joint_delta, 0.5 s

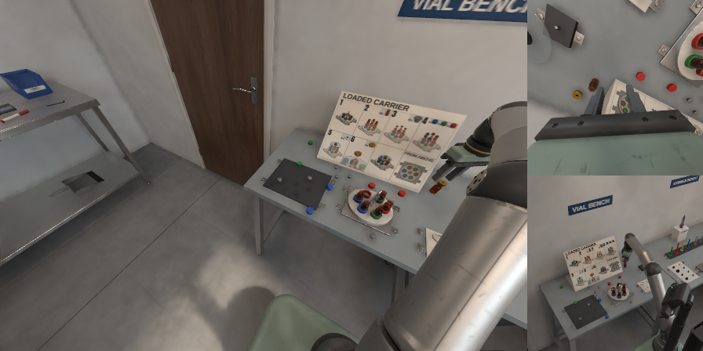R joints 9 41 -8 58 7 80 -49, 669 -135 118, 3 2 -100, -55 84 0, 40. Torso joints 405. Base. Camera 2 191 557, 60 35 -72, 50 -86 0

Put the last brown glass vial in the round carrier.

R547643527310497542385500 B500500500
